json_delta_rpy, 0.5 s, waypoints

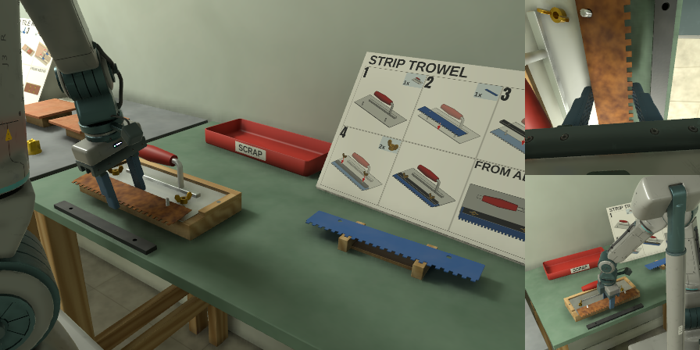R 351 220 44, 21 2 -98, -97 -8 -21, 50. Base. Camera -32 -436 396, 69 60 -40, 66 -75 1

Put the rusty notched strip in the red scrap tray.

{"arm": {"position": {"x": 5.9, "y": -2.6, "z": 62.7}, "rotation": {"roll": 0.0, "pitch": -0.4, "yaw": -0.3}, "grip": 0.37}, "base": {"forward": 0.0, "left": 0.1, "turn_left": 0.0}}
